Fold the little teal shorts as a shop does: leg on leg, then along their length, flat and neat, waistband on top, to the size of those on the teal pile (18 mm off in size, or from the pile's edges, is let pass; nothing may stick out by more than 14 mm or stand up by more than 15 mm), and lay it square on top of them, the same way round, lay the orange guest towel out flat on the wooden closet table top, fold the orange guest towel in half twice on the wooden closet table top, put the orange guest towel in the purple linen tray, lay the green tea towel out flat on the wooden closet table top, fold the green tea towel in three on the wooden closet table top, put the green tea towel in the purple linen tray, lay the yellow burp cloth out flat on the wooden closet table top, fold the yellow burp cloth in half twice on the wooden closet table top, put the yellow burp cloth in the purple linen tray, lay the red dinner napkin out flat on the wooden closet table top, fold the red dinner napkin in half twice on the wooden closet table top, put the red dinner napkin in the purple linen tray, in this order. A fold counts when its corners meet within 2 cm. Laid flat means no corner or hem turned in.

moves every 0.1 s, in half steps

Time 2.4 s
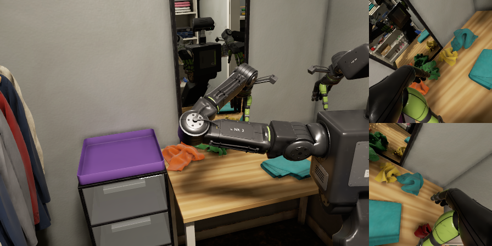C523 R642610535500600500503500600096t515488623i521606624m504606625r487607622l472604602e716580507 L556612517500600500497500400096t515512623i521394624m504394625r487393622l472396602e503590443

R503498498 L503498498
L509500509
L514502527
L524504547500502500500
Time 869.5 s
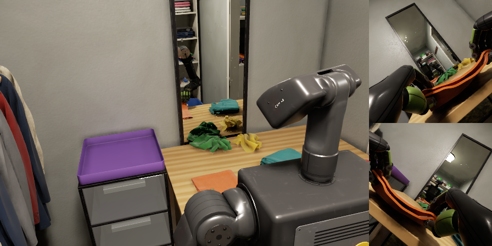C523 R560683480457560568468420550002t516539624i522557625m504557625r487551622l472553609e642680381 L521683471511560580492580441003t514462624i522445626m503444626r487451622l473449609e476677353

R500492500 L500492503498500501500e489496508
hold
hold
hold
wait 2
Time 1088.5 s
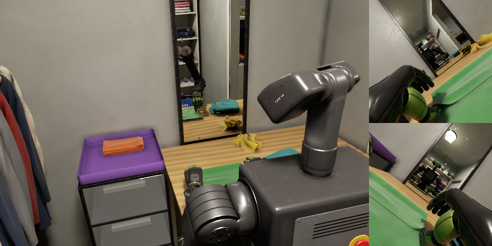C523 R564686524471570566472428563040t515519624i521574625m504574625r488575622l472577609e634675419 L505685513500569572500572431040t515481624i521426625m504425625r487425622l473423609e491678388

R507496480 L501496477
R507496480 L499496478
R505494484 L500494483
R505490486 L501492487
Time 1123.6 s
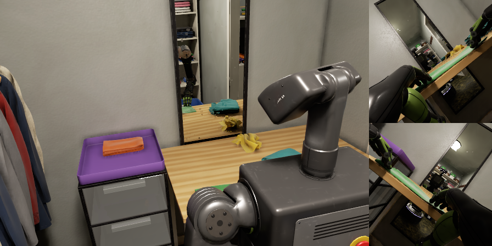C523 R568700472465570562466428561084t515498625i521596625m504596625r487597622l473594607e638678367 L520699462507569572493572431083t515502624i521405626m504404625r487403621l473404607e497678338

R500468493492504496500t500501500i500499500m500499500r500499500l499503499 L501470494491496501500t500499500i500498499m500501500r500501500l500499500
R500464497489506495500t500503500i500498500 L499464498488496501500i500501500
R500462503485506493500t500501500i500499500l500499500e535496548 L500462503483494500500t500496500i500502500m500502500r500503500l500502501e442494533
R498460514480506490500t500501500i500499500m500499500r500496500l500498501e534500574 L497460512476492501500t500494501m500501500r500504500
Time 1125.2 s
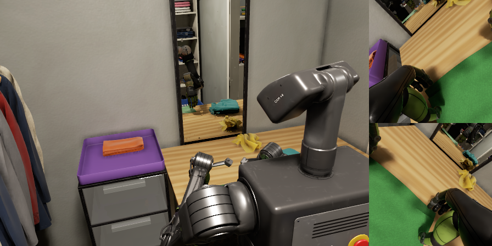C523 R563685504500600499473502596052t515512625i521578625m504579625r487578622l473581609e620668434 L510684495501600499514499401047t516482624i521421625m504419625r488421621l473419609e485666407

R498506514490504497500t500504500e498478528 L495508514490496500500t500497500m500501500
R500512503497502500500i500498500m500499500e508490511 L500512500497498500500t500490499i500504500m500501500
R499516498t500501500i500499500e511496505 L500514497t500501500i501500500m500501500
R500518500t500501500e507500500 L502520499
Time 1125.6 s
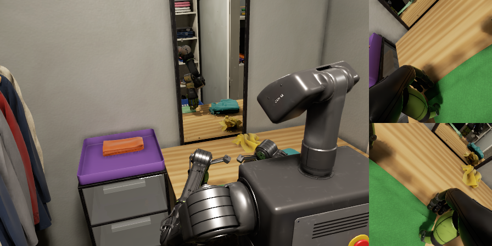C523 R563687506502600494474507596046t515515625i521577625m504577625r487578622l473580609e621665438 L510687497501600494516493401039t515477624i521425625m504422625r488422621l473420609e485664410

R500520500i500501500e504502495 L502522499i500498500
R500518500m500501500 L502518499
R502514499 L499514498
R500506497 L499506498
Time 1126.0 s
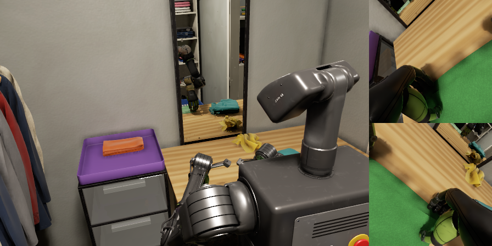C523 R562691506502600494474506596046t515516625i521577625m504576625r487578622l473580609e622665437 L510691497501600494516494401046t515484624i521423625m504423625r488422621l473420609e486665409

R500504497 L499502496
R500504497500500500500
hold
hold
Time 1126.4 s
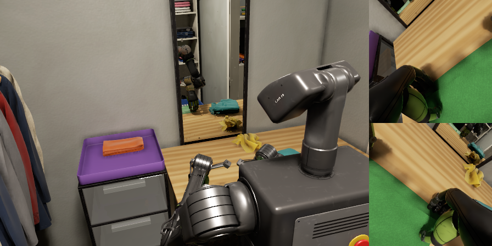C523 R562691506501600495474505596046t515516625i521577625m504576625r487578622l473580609e622665436 L510691497501600494516494401046t515484624i521423625m504422625r488422621l473420609e486666408

Rt500501500i500499500m500501501r500499500l500499500 Lt500499500i500501500m500501500r500501500l500501500
Rt500505499i500498500m500500501r500494500l500494500
R500504497t500501500i500499500r500497500l500498500 Lt500498500i500502500m500503500r500502500l500501500
Rt500504500i500498500m500499500r500495500l500495500 L500500500t500496500m500501500r500506500l500506500
R500504497t499500500i500499500r500499500l500499500 Lt500499500m500501500r500502500l500501500
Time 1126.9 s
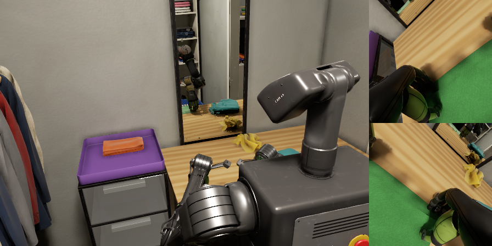C523 R562692507501600495474505596041t515519624i521575625m504575625r487573622l473575609e622665436 L510691497501600494516494401042t515481624i521425625m504424625r488426621l473424609e486665408

Rt500504500i500498500r500497500l500496500 L500500500t500495500i500502500m500501500r500505500l500505500
R499504498t500510498i500494499m500497500r500497500l500497500 L500500500t499500500i500501500r500501500l500501500
R500504500497500500500t501516497i500491499m500496500 L500500503498500501500t500495500i500503500m500501500r500504500l500504500
R500504500496500498500t501515497i500491499m500495500r500497500l500497500 Lt499500500i500501500r500501500l500500499
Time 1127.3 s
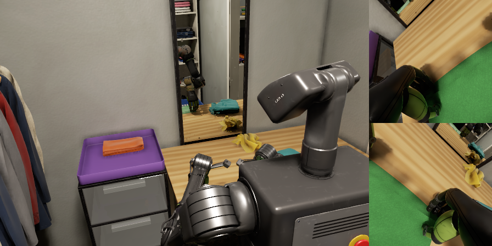C523 R562692507501600494474506596024t516531622i521569624m504572624r487570622l473572609e622665437 L510692498501600494516494401037t515478624i521427625m504425625r488429621l473427609e486665409

R498502501t501510498i500493499m500495500r500497500l500497500 L498500501t500495499i500502500m500502500r500502500l500503500
R498502501t499491502i500502501m500500501r500501500l500501500 L498500501499500498500t501484496i500508498m500505499r500502500e490492507
R500500500t499488503m500501501l500501500 L500500503t503473492i500514497m500508498
R500500500497500500500m500501502r500501500 L500500503t503473490i499515496m500509497r500503500l500502500
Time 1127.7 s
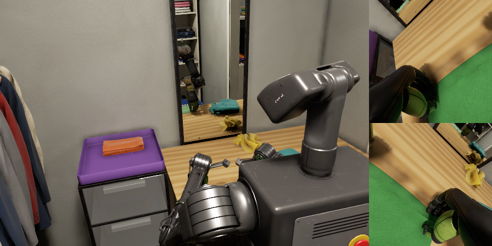C523 R562692508502600493474507596026t515527624i521567625m504568624r487570622l473572609e621665438 L509692498502600493516493402009t517458619i521438623m504431624r488431621l473429609e485664410

R501502502i500504501 L501496504498500501500t502483494i499511498m500507499r500504500l500504500
R500502503 L500496503t500497500i500504500r500505500l500505500
Lt499504503i500500501m500504501l500505500
Ri500504501m499503502 L500498500t498506503r500504500l500504500
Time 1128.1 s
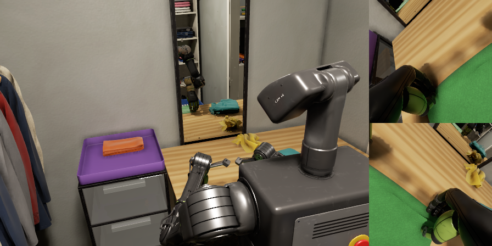C523 R562692509502600493474507596028t515525624i521568625m504567625r487569622l473572609e620664438 L509692499501600492516492402003t517456620i521441623m504435624r488436621l473434609e485664411

Rm499504502 Lt498507503i500498501r500504500l500504500
Lt499507502i500498501r500504500l500503500
Ri500503501m500504501 Lt499506502i500497501
Rm500504501 Ll500501500
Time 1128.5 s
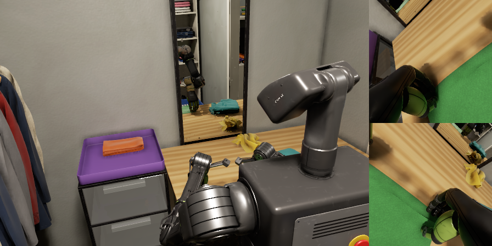C523 R562691509502600493474507596029t515525624i521569626m504568625r487569622l473572609e620664438 L509692499501600492516492402013t515465623i521438624m504436625r488441621l473438609e485663411

Rm500505501 Lt500503502
Lt500503501
R502504496 L500498497i500499501
L502498496l500501500
R502504493 L501498492
R505504489 L503498490
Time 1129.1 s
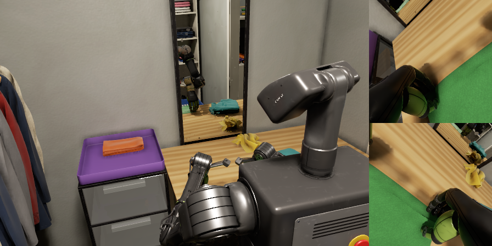C523 R562691508502600493474507596030t515525624i521570626m504570625r487569622l473572609e621664438 L509692499501600492516492402016t515467624i521437625m504436625r488441621l473439609e485664410

R505506486m500502501 L502498489t500501500
R504506485m500500501 L502500489
R504506485i500499499 L502500489m500500501
R504506485i500498499m500499500 L502500489
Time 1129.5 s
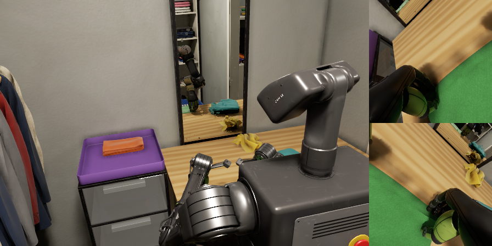C523 R562691506502600494474507596032t515524624i521572626m504571626r487569622l473572609e622665437 L510692497501600492516492402017t515468624i521437625m504436625r488441621l473439609e485665409

R503506488m501498500 L503500490
R503506490i500498500 L502500493
R501504492 L501500494r500501500
hold
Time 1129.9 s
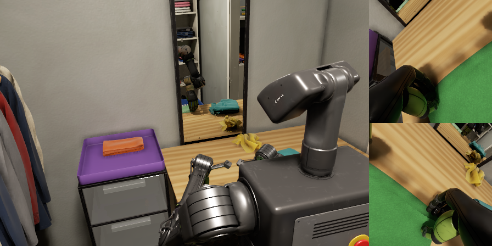C523 R562691505502600493474507596030t515524624i521569625m505569625r487569622l473572609e622666436 L510692495501600492516492402017t515468624i521437625m504436626r488441621l473439609e484665408

Rm500500501
hold
Rm499500500
R502504493
L501500494
R503504490 L501500492
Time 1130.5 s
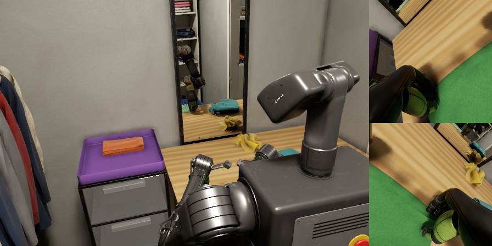C523 R563691505502600493474507596029t515524624i521569625m504569625r487569622l473572609e622666436 L510692495501600492516492402017t515468624i521437625m504436626r488441621l473439609e484665408

R505504486 L503500490
R504504485 L503498488
R504504485m500500501 L503498488
R504504485 L502498489
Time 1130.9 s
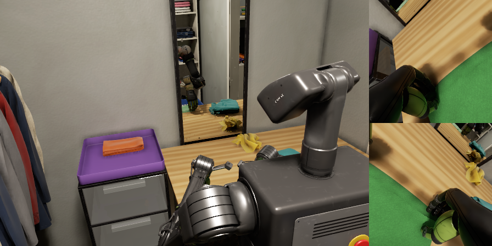C523 R563691502502600493474507596029t515524624i521569625m504569625r487569622l473572609e623667435 L511692493501600492516492402017t515468624i521437625m504436626r488441621l473439609e484666407

R505504486i501499500 L502498489
R505504486 L502498489
R504504485 L503500490
R504506485 L504498492
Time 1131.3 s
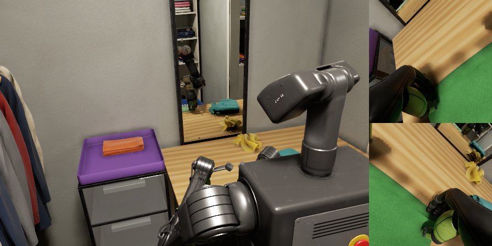C523 R564691500502600493474507596029t515524624i522568625m504569625r487569622l473572609e624667434 L511692491501600492516492402017t515468624i521437625m504436626r488441621l473439609e484667405

L502498493
R501506492i500501500 L501498494
hold
Ri499501500
hold
Rm501501500
hold
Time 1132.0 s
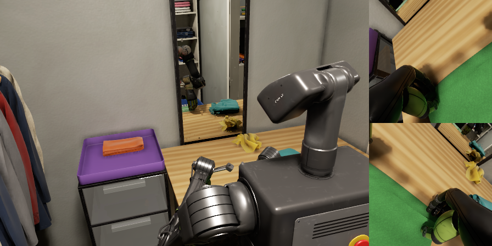C523 R564692500502600493474507596029t515524624i521569625m504568625r487569622l473572609e624668433 L511692490501600492516492402017t515468624i521437625m504436626r488441621l473439609e484667405

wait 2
R500504497t500504499i500498499m499500500r500494500l500494500 Li500499500r500499500l499499500
R500504500t501510498i500495499m500498500 Lt500501501r500497500l499497500
R501504504t501516496i500492498m500497499 L502500499t500502501r500494500l500495500
R499504506t501514496m500497499 Lt500501500i501500500m500501499r500496500
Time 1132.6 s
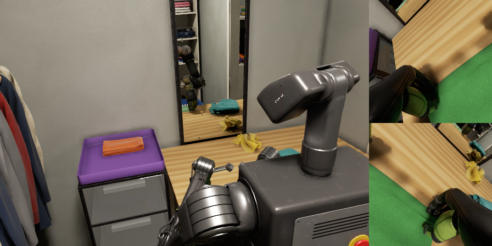C523 R564692500502600493474507596017t516533622i521564624m504566624r488564622l473566609e624668434 L511692490501600492516492402018t515469625i521437625m504436626r488439621l472436609e484667405

R500504503501500502500t501510497i500494499m500497500r500498500l500498500 L500500497503500500500m500501500
R500502500504500502500t500505499l500498500 L500500497506500501500
R502502496508500501500i500497500m500499501r500498500l500498500 L502502496508500501500
R501502494510500503500t500502500i500497500m500498501r500497500l500497500 L502502496510500500500
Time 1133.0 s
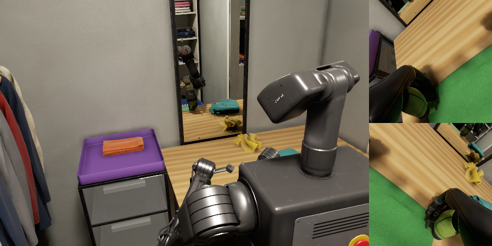C523 R563692501501600496474504597002t516543620i521559623m504562623r488562622l473564609e625668433 L511692490501600496516496401018t515470624i521437625m504436626r488436621l473434609e483668403

R501502494508500501500t500502500i500497500l500497500 L501502494508500501500
R500502497506500501500t500500501r500497500l500497500 L500502497507500502500
Rt499486505i500506502m500503502r500504500l500504500 Lt501501501
Ri500508502m499505502
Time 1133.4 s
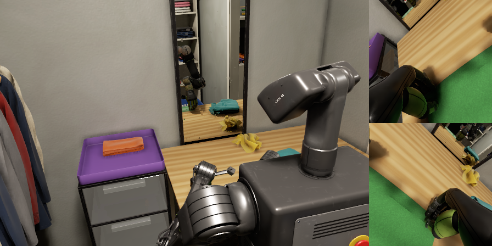C523 R563692501500600501474499597002t516541622i521557624m504559624r488560622l473562609e626669431 L511692490500600501516501401018t514469624i521437625m504436626r488436621l473434609e483669401

Rt499489503i500509503
R500504497500500500500t499492502i500505502m499504502r500501500l500501500 Lt501500500i500501500l500501500
Rt499492502i501500500m500503502 Lm500501500
Rt499495501i500498500m500500501r500498500l500498500 Lt501496499r500506500l500506500
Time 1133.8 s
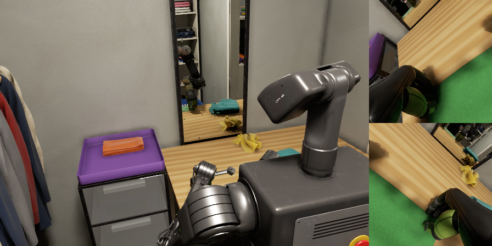C523 R563692501500600502474498597013t515535624i521563626m504562625r488563622l473566609e626669431 L511692490500600501516501401017t514469624i521437625m504437626r488437621l473435609e483669401

Rm500499501 Lt501491498i499503499m500503499
R502506499t500495502 Lt502487496i499505498m500504498
Rt500495502 Lt501488497
Rt500501500i500496499m500499500r500493500l500493500 Lt501487496i500506499m500504499
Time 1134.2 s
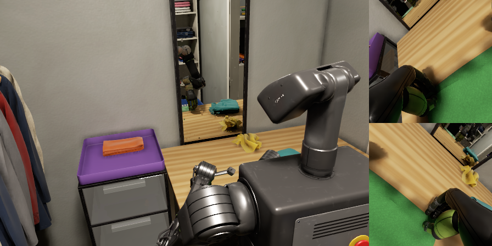C523 R563692502500600502474498597011t515534624i521561626m504560625r488562622l473564609e626669431 L511692490500600501516501401007t516461622i521440624m504439625r488442621l473440609e483669401

R503506498t501508497i500493498m500497499r500492500l500492500 L500500500t501488496i500506499m500504499
R502506499t501514495i500491497m500495498 L498500501t502483493i500509497m501507498r500501500l500501500
R501504502t501514495i500492497 L498500501t501486494r500502500l500502500
R498502501 L498498501502500499500
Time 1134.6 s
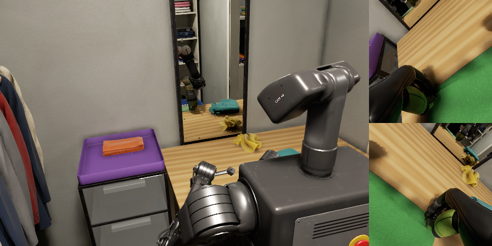C523 R563692502500600501474499597000t516545621i521553623m504555623r488554622l473556609e625669431 L511692491500600501516501401000t517457621i521442624m505442624r488444621l473442609e483669401

R498502501 L500498503t500488495l500502500
Rr500499500l500499500 L500500503t500487495i499508498r500501500
R500502500t501506498m500499500
Ri499496499 Lt500488495m500505498r500501500
R500500500l500499500 L500500500t500489496m500505499r500502500l499501500
